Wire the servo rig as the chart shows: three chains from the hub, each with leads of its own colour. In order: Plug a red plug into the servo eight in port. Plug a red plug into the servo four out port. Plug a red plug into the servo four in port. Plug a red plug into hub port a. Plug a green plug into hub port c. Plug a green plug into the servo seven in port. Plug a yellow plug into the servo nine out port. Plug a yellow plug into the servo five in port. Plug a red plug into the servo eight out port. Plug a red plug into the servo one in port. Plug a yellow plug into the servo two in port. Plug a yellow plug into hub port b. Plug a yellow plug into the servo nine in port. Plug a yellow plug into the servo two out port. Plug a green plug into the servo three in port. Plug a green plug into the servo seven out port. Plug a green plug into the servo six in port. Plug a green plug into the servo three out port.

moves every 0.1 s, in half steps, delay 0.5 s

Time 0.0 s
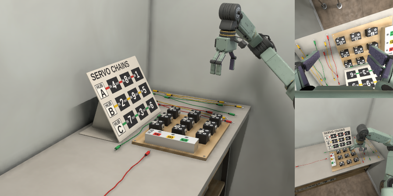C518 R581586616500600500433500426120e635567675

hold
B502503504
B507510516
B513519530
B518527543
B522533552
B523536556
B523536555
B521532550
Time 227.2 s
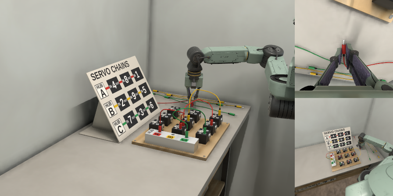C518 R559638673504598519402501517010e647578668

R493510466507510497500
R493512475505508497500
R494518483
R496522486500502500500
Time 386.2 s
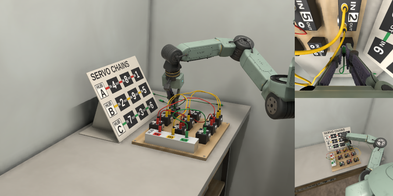C518 R533628638512595529409499541010e608568659

R498518501
hold
hold
R500510500
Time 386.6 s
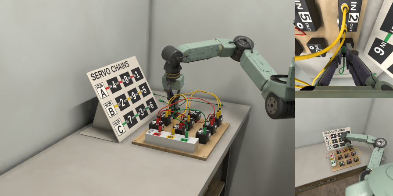C518 R533629638511595529409498541010e608568659

R501502502
R501500502
hold
R500500500
hold
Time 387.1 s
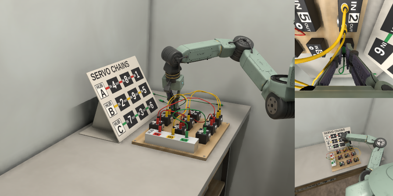C518 R533629638511595530409498541010e607568659

hold
hold
R500502500500500500515
R500502500500500500506
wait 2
R500498500500500500506
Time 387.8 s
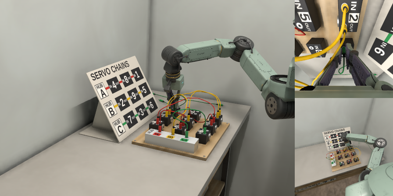C518 R533629638511595529409498541010e608568659

R498496501
R495494503
hold
hold
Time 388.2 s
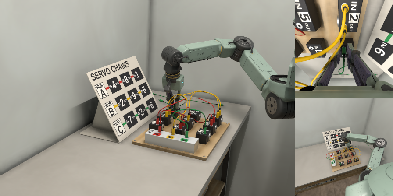C518 R533629638511595529409498541016e608568659

hold
hold
hold
R500482500
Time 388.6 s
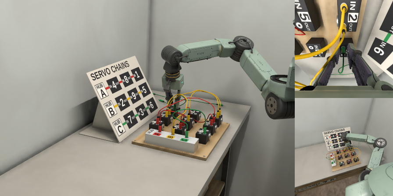C518 R533629638511595529409498541022e608568659

R497464499
R497458499
R496460502
R495460504498504501500
R496458506495508503500
R499456512491512504500
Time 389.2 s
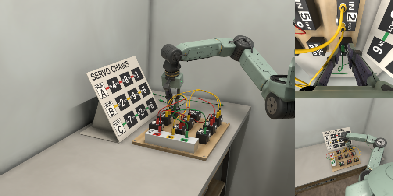C518 R533625638511595529409498541022e608566658

R501454517487516506500
R502458523485518505500
R502464528485520505500
R503480531489524505500
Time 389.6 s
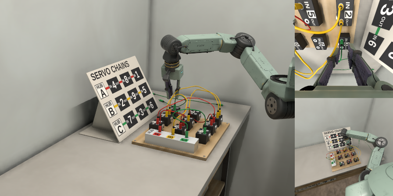C518 R532616639511596527410498544022e608563657

R503494531494526505500
R503500531496528506500
R502500534498530505500
R504500538498532505500
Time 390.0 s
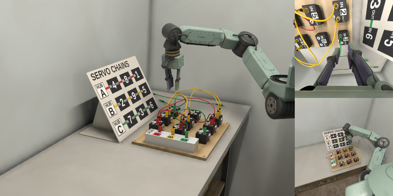C518 R532607643510598517416500554022e611563657

R503502540498532505500
R503502545498534505500
R502500547496536506500
R501500546496536506500
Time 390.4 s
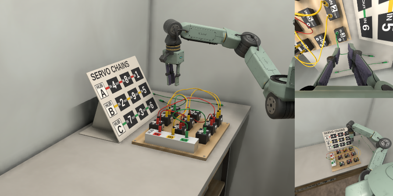C518 R533606650508599510429499570022e615563659

R501500546498536505500
R501500546498538505500
R501500546496536506500
R501500546496538506500
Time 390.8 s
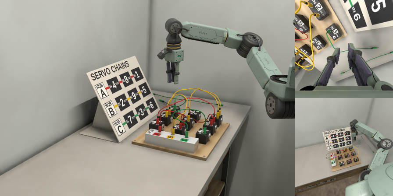C518 R533606659506600506449498586022e617564660

R498500543498538505500
R496502539502536504500
R494508540501538502500
R493514538500536500500
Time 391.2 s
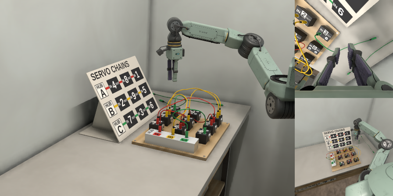C518 R534606669503600502474499597022e619565661

R493520538502536499500
R494524536502536499500
R494526536500534500500
R491528533501532502500
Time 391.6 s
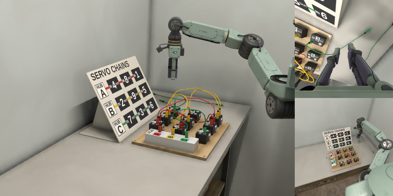C518 R533606678500600500503500600022e620566661

R490530531503532501500
R490528531502530499500
R490528531500530500500
R489528529501528502500
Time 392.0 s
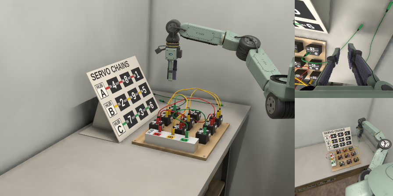C518 R532611688501600499533500595022e616568662

R491528528501526502500
R490526527500522500500
R491526524502520499500
R490528522502518499500
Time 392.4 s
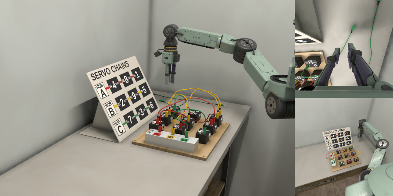C518 R530617694501600500551500586022e613571662

R489530520500516500500
R489532520501514502500
R489536520501514502500
R489538520500514500500
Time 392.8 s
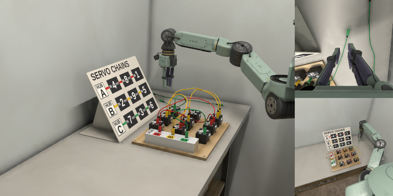C518 R527624700500600500568500573022e608575663

R489536520502512499500
R492522512
hold
hold
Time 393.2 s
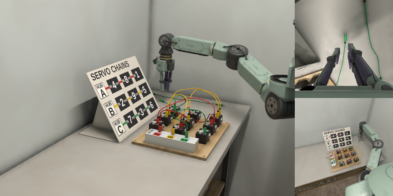C518 R525631705500600500576500565022e605580663

hold
R501508502
R501514502
R501522502498498501500
